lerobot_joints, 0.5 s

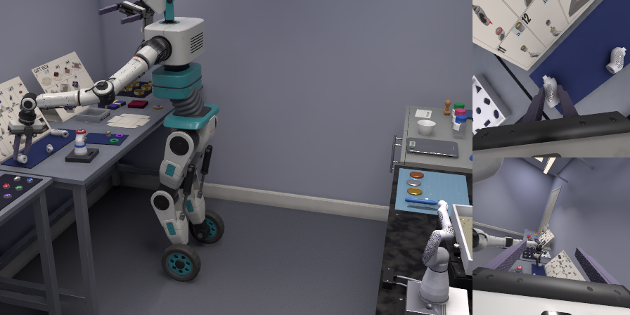R joints 69 21 -33 139 -115 64 21, 321 87 543, 28 96 -7, 94 -26 21, 128. L joints 36 60 -23 52 -116 71 -58, 505 650 37, 29 6 -96, -54 -82 -21, 33. Torso joints 384. Base. Camera -1066 2657 1041, 27 -88 -39, -96 -29 0
{"right_j1.pos": 68.8, "right_j2.pos": 21.4, "right_j3.pos": -32.7, "right_j4.pos": 138.8, "right_j5.pos": -114.7, "right_j6.pos": 64.1, "right_j7.pos": 20.6, "right_grip.pos": 100, "left_j1.pos": 36.0, "left_j2.pos": 59.7, "left_j3.pos": -23.2, "left_j4.pos": 51.5, "left_j5.pos": -115.7, "left_j6.pos": 70.7, "left_j7.pos": -57.8, "left_grip.pos": 26, "t1.pos": 384.2, "forward.pos": 0.0, "left.pos": 0.0, "turn_left.pos": 0.0}

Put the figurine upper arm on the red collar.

{"right_j1.pos": 68.9, "right_j2.pos": 21.4, "right_j3.pos": -32.8, "right_j4.pos": 138.8, "right_j5.pos": -114.7, "right_j6.pos": 64.2, "right_j7.pos": 20.6, "right_grip.pos": 100, "left_j1.pos": 35.4, "left_j2.pos": 62.0, "left_j3.pos": -21.8, "left_j4.pos": 64.1, "left_j5.pos": -113.8, "left_j6.pos": 71.7, "left_j7.pos": -52.6, "left_grip.pos": 0, "t1.pos": 384.3, "forward.pos": -0.1, "left.pos": 0.0, "turn_left.pos": 0.0}
